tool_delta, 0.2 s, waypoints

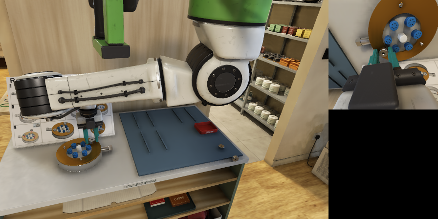R -267 552 737, 0 100 0, -92 0 -40, 28. Base. Camera 1463, 3 47 88, 100 -7 0

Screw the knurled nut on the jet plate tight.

R500500495500499486501 B499500500
